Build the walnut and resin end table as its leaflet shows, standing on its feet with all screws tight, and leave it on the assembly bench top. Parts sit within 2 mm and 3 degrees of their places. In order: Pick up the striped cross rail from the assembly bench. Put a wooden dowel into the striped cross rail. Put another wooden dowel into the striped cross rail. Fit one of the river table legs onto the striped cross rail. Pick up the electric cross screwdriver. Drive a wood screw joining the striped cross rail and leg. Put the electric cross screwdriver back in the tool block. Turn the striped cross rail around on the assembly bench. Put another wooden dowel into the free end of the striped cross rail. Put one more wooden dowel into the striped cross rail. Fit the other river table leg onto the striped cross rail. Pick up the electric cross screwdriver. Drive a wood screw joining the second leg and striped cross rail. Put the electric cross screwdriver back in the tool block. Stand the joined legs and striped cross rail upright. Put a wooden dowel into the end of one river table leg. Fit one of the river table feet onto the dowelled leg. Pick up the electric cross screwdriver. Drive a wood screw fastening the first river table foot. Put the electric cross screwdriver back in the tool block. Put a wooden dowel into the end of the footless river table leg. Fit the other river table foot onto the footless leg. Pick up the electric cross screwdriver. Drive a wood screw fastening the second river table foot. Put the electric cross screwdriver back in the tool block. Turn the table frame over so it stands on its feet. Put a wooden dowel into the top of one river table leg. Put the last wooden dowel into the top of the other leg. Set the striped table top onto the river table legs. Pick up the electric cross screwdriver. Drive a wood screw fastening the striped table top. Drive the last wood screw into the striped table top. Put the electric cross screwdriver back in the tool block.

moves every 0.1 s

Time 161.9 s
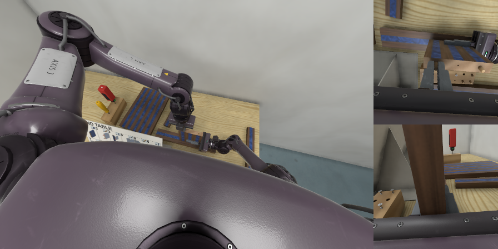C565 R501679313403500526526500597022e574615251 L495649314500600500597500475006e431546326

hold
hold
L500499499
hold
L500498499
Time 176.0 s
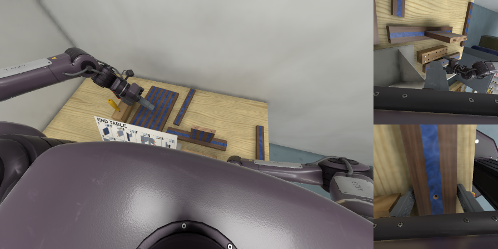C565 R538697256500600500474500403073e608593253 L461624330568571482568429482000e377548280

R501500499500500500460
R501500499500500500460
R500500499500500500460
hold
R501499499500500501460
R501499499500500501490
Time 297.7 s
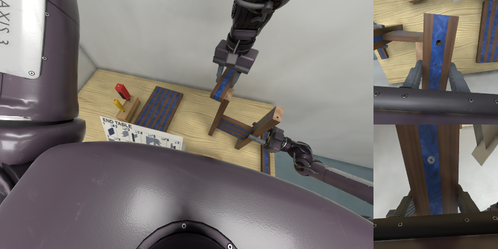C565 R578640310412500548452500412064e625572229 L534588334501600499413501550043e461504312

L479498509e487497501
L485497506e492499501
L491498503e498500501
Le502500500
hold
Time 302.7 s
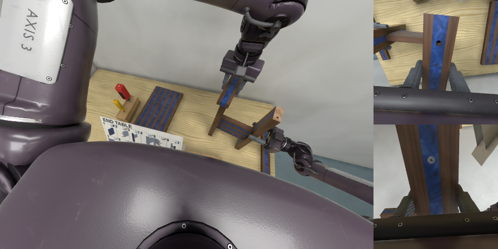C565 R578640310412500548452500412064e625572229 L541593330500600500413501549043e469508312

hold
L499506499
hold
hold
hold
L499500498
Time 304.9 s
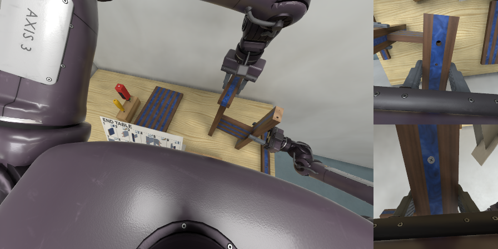C565 R578640310412500548452500412064e625572229 L542593330500600500413500549043e469507311

hold
L498500499
L498502499
L498504499
L498504499
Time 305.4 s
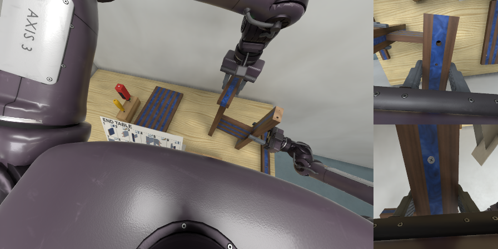C565 R578640310412500548452500412064e625572229 L542594330500600500413500549043e469507311

L498504499
L498505499
hold
hold
L498499498
L498495497
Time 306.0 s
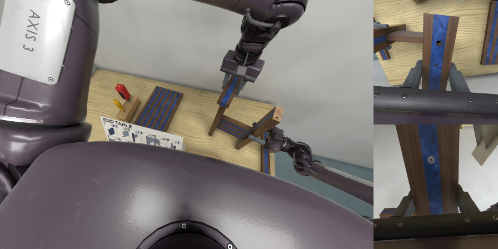C565 R578640310412500548452500412064e625573230 L542594331500600500413500548043e469507312

L498494497
hold
L498499498
L498501499
L498502499
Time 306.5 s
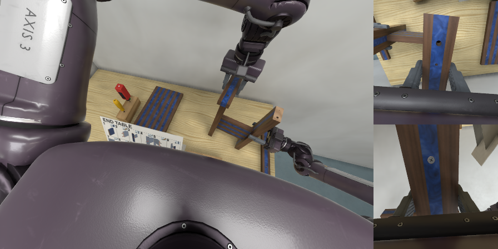C565 R578640310412500548452500412064e625572229 L541593330500600500413500549043e469507311

L498503499
L498504499
L498505499
hold
hold
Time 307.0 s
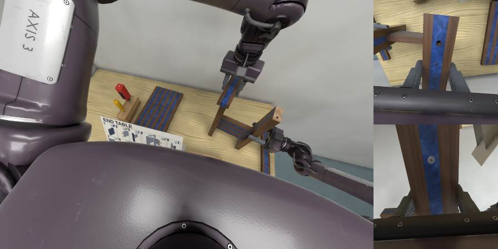C565 R578640310412500548452500412064e625573230 L542594330500600500413501549043e469508312

hold
L499500499
L500495500
L500494500
hold
L499498498
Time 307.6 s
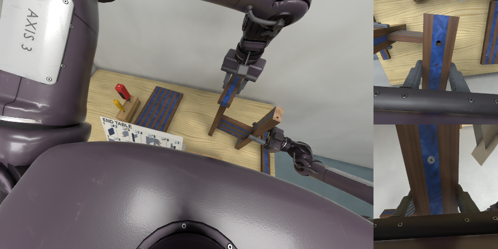C565 R578640310412500548452500412064e625572229 L542593330500600500413500549043e469507311

L499500499
L499503499
L498504499
L498504499
L498505499
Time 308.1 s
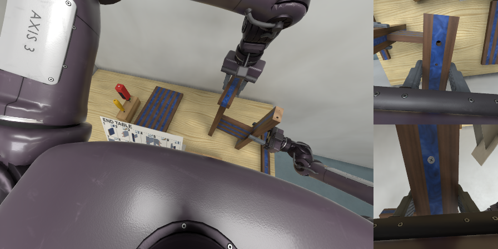C565 R578640310412500548452500412064e625573230 L542594330500600500413501549043e470508312

hold
hold
hold
L498497499
L497489499e501494495
L491483502e495490495
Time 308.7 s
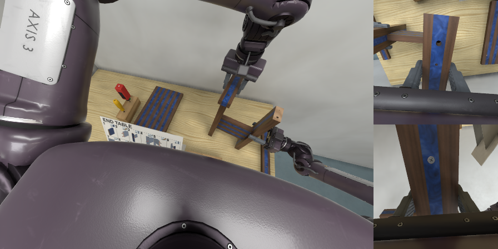C565 R578640310412500548452500412064e625572229 L542592330500600500413500549043e469507311

L484484505e489491498
L478490508500501499500e485495502
L475495510e483498504
L477497510e484499503
L480498507501501499500e488498502
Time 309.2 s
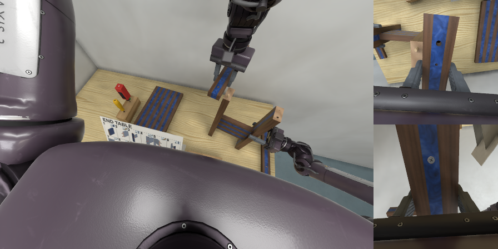C565 R578640309412500548452500412064e625572229 L532587335501600499413501549043e460503312

L485498505
L488498504
hold
hold
hold
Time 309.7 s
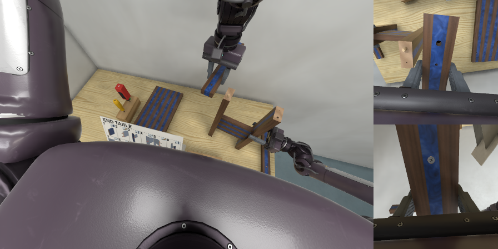C565 R578640309412500548452500412064e625572229 L527587337501600500414501550043e456503312

L505499496
L512500493
L517501491501499500500
L520501491
L520501491502499499500
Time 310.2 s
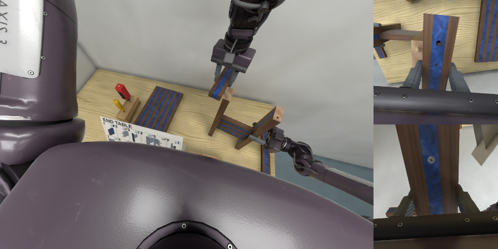C565 R578640309412500548452500412064e625572229 L535588334501600500413501549043e463504311

L517501491
L512501493501499499500
L507501495
L503502497
L500504498
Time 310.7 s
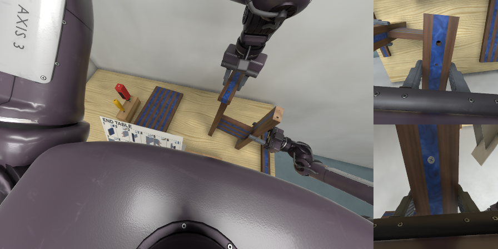C565 R578640310412500548452500412064e625572229 L542590331501600501412501548043e468506311

L498505499
L498504499501500500500
L498503499
L499503499
L498503499
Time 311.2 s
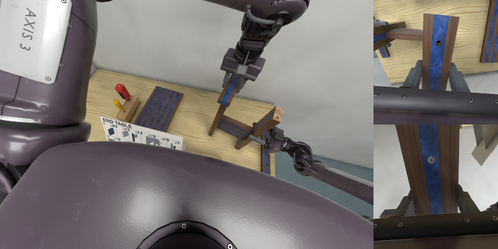C565 R578640310412500548452500412064e625572229 L542593331501600502412500548043e469507312

L498503499e504501499
L498504499e504501499
L498505499
hold
L498506499
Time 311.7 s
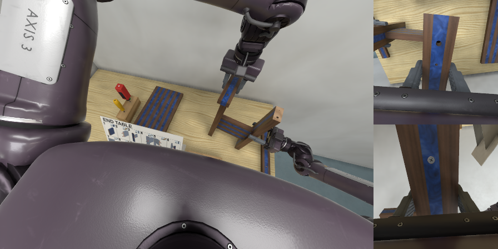C565 R578640310412500548452500412064e625573230 L542593332501600501412500548043e469507312

hold
hold
L498505499
hold
hold
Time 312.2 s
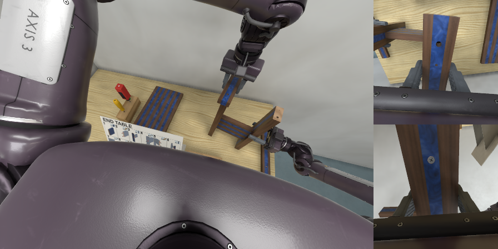C565 R578640310412500548452500412064e625573230 L542594332501600501412500548043e469507312

L498507499
L498510499
L498512499
L498513499
L498511498
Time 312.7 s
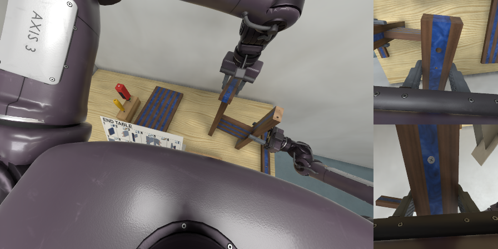C565 R578640310412500548452500412064e625573230 L542595332501600502412500548043e469508312

L497513497
L497514498
L497515498
L497516498
hold
L497517497
hold
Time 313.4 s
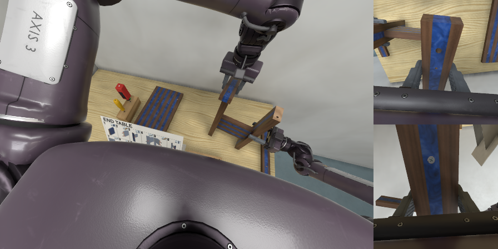C565 R579640310412500548452500412064e625573231 L543595333502600503412501548043e469509313

hold
L497511497
L497505497
L497498497
L497491497
L498484497
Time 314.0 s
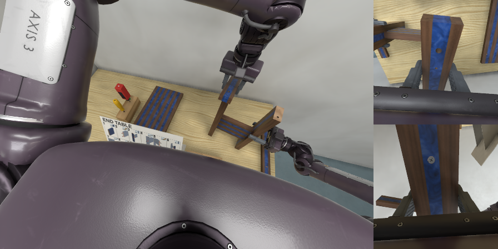C565 R578640310412500548452500412064e625572229 L542594331501600501412500548043e469508312

L498480498
L498483499
L498488499
L498494499
hold
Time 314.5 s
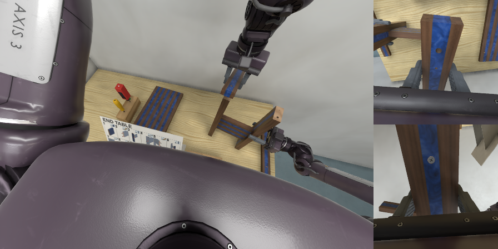C565 R578640310412500548452500412064e625572229 L542587331501600502412500548043e468505310

hold
R498499499500500500526
hold
hold
R498499499
hold
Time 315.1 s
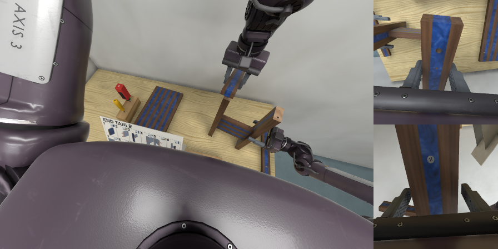C565 R578640310412500548452500412090e625572230 L542587331501600502412500548043e469505310

hold
hold
hold
R513488492 L499481499e504489490
R527477484 L498465502500500498500e501481485
R535468477 L493466512499498491500e480489499
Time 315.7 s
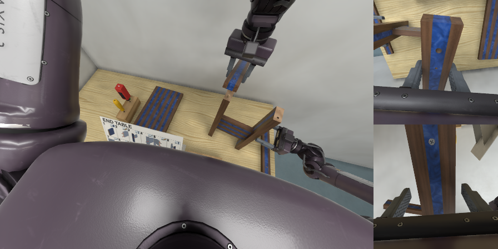C565 R586633305412500548452500412090e626569225 L542578332504600501412503548043e468500307

R535463476501500500480 L485477522496497484500e457503516
R524453482506500496500 L476492527493497479500e439517525
R508444488513500493500 L471504527492497476500e429530525
R493440494518501491500 L467508525491496473500e424540519
R483441496520501489500 L466507523490496472500e425546509
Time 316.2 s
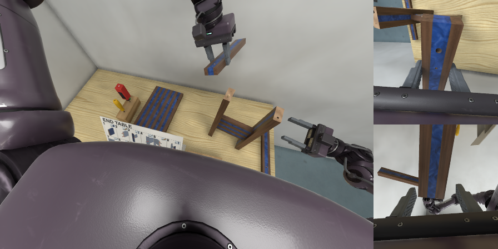C565 R594606298413500549452523415070e628550207 L528577347546588488420547539043e433512317

R480441498522501488500 L468506519490496471500e433549500
R482442503523501487500 L472505516490495471500e444550493
R486446515524501487500 L482502509489496471500e455546489
R488452527524501487500 L492498501489497472500
R484465538523502488500 L508490488489498472500
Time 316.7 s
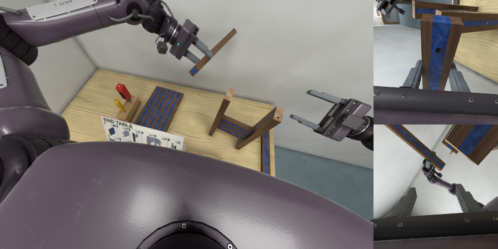C565 R586577307414500551462568437070e625541196 L520578352585548478456588520043e404537313

R475479541522502488500 L521484476488498472500
R461487530523502486500 L528481470489499474500
R448489517525502485500 L529480468490499476500
R441491508524502486500 L523482472492499481500
R438492504521503487500 L516486480494500486500e508516504
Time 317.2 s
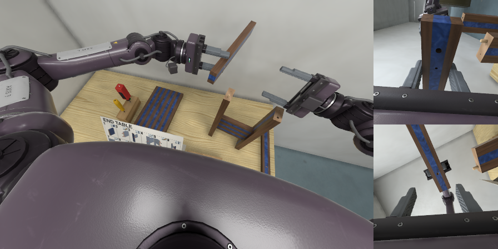C565 R560571320415498553483595475070e628546205 L533569338597504475496600501043e399556310

R442494503518503488500 L509492490
R449495503516502490500 L503498496500500498500
R459496502513501492500
R470497500509501495500 L499499499500500499500
R484498498505500497500
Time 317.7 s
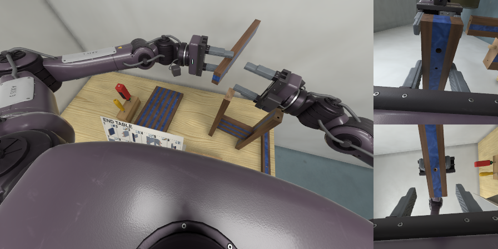C565 R538568321417498555497600500070e630551214 L535568336597500475500600499043e401557311

R494499497501500499500
hold
hold
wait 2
R500500499
R500500499
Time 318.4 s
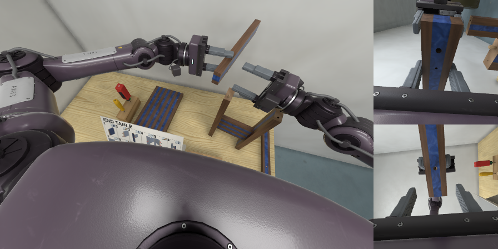C565 R538568321417498555498600500070e630552214 L535568336597500475500600499043e401557311

R500500499 L500499498
hold
hold
hold
R490499505
R481499511
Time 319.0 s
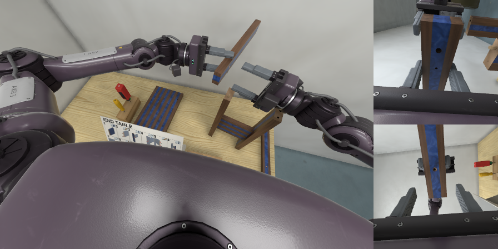C565 R537568322417498555498600500070e630553217 L535568336597500475500600499043e401557311

R476499514501500500500
R476499514e499511531
R480499510
R486498506
R493499502
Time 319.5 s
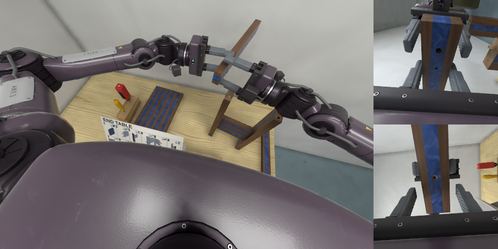C565 R526568329417498555498600501070e630558229 L535568336597500475500600499043e401557310

hold
hold
R500499499500500499460
R500499499500500499460
R499499499500500500460
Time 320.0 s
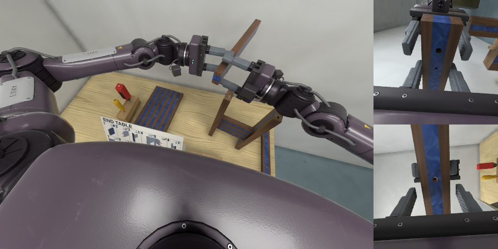C565 R526568329417498555498600501070e629558230 L535568336597500475500600499043e401557311

hold
R500500498500500500460
R500500498500500500460
R500498499501500500490 L499499499
R499498499501500500490
R499499499501500500490
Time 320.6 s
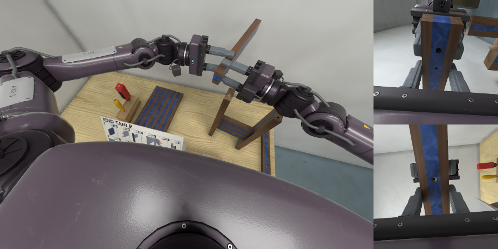C565 R525568329417498555498600501043e629558230 L535568336597500475500600500043e401557311

hold
R500499498
hold
hold
hold
hold
L499499499500500500527
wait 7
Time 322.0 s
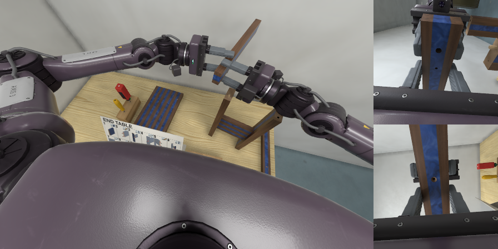C565 R525568329417498555498600501043e629558230 L535568336597500475500600500050e401557311

hold
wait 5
L500500498
hold
hold
hold
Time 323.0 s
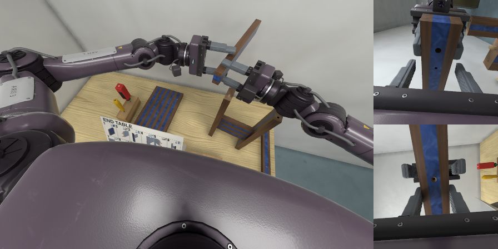C565 R526568329417498555498600500043e629558230 L535568336597500475500600500070e401557311

R514498490 L482499503
R527498482500500498500 L465501508501500499524
R524501483496500492500 L460510508507501498500
R513504490492499485500 L466521506514503496500
R509505497490498481500 L480537505522504493500
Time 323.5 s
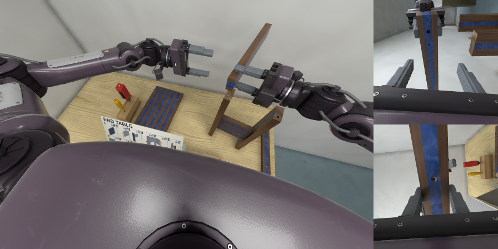C565 R535569324417516554513599491043e631552220 L519575341596500472505599515085e394557305

R509507500490499481500 L495550504529505491500e514507512
R509507500490499481500 L503555501532505490500e521509517
R509506498490499481500 L504554499533505489500
R509505496490499481500 L503554497533505488500
R508504495491499481500 L502553497533505487500
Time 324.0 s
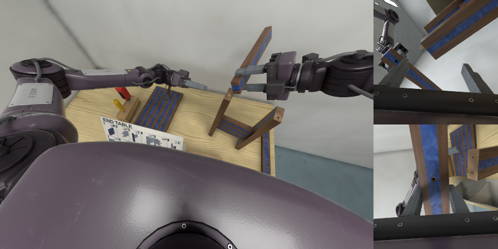C565 R540573323429554545546584471043e630549227 L520605341593499463528569567094e403563311

R508504496491498481500 L502553498532505487500
R509505497490498481500 L502553500531505486500
R510505497490499481500 L503553500531505485500
R510505497490499481500e489479538 L504551499530504486500
R509504496490498481500e486471536 L510541494524503489500
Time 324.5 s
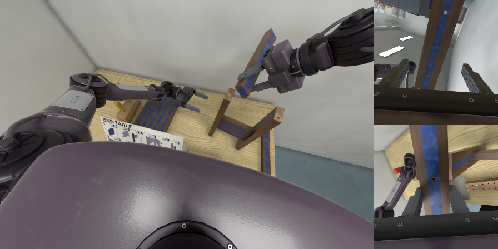C565 R546576321452583529571556458043e627541245 L522634340588499453546513588094e422578315

R509503496490498481500e483466533 L516528490517502492500
R510503495490499481500e480462528 L520514488509501496500
R510504496490499481500e477459524 L519504488
R510503496490498481500e472452519 L511499492
R510503496490498482500e467450515
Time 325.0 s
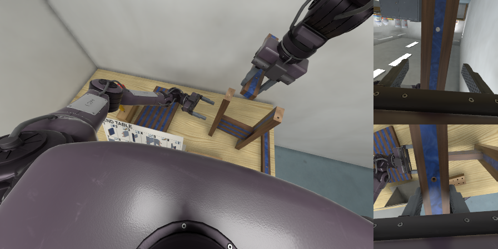C565 R552579320483598508586519452043e615520259 L531640336588500452548500588094e431584315

R509505497492499483500e467458513
R508508497494500485500e470470513
R505512498497500491500e481483508 L500499499
R503514499e492493502
R502512498e496496500
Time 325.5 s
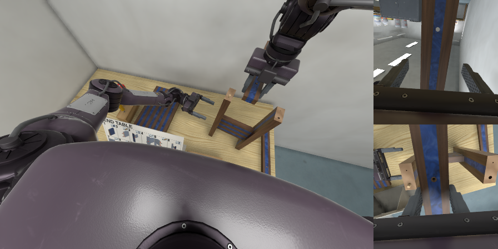C565 R556585319500600499588500452043e604505263 L531640336588500452548500588094e431584315

R500507498e497496500
R499502499e496496500
R499500499e496496500
hold
hold
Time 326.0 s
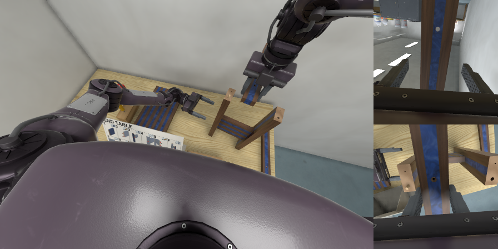C565 R555587319500600499588500452043e603503263 L531640336588500452548500588094e431584315

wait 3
R500498498
hold
hold
R500498499
hold
hold
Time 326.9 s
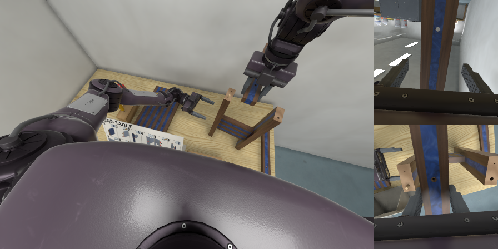C565 R555587319500600499588500452043e603503262 L531640336588500452548500588094e431584315

L507498494500501500500
L515498489
L522498485501501499500
L524498485
L523498486
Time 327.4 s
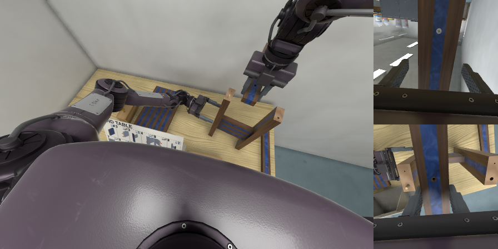C565 R555587319500600499588500452043e603503262 L541640330587499451549499587094e435584316

L520499487
L515499489
L510499492
L505499496
hold
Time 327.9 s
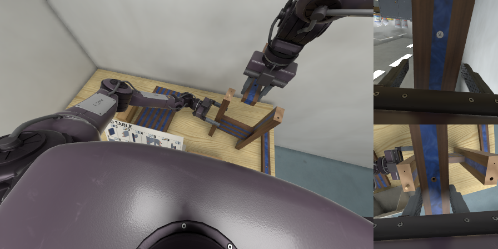C565 R555587319500600499588500452043e603503262 L547640326587499451549499587094e439585316

hold
L499499499500500500460
L499499499500500500460
L499499499500500500460
hold
L500499498500500500460
L500499498500500500460
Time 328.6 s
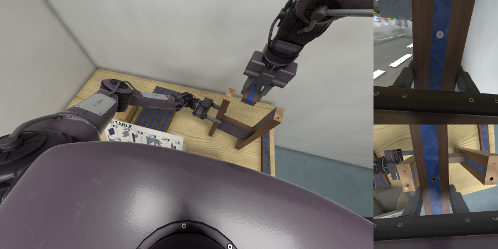C565 R555587319500600499588500452043e603503262 L547640327587499451549500587064e439585316

L500499498500501500490
L500499498500501500490
L500499498500500500490
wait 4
R493500502e490495505
R485501506e483491508
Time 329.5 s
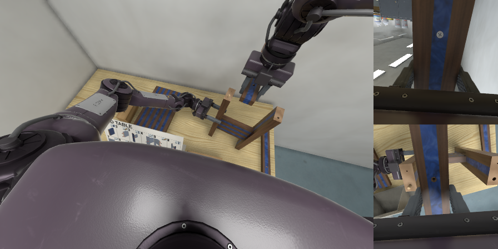C565 R553587320500600499588500452043e601502263 L547640327587499451549500587064e439585316

R481502508e481493513 Le507501500
R480502510
R481502509501500500500
R482502508
R486501506
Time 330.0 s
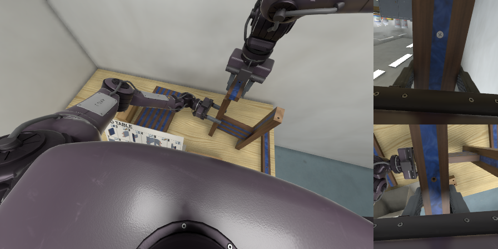C565 R543589325500600499588500452043e593501270 L547640326587500451549500587064e440585316

R490501504
R495503501
R499505500
R501505499
R501504498
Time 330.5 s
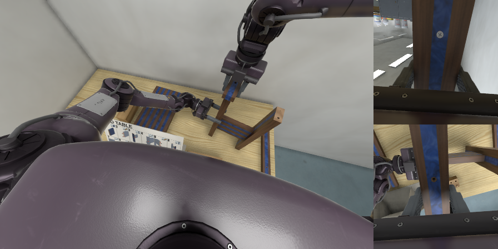C565 R541592326499600499588500452043e591502272 L547640326587500451549500587064e440585316

R501503498
R500503499
R500503499
R500504498
R501504498
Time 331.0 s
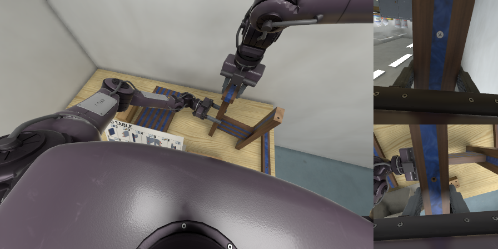C565 R541594326499600499588500452043e591504273 L547640326587500451549500587064e440585316

R501504499
hold
R501501499
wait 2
R501502499
R501505499
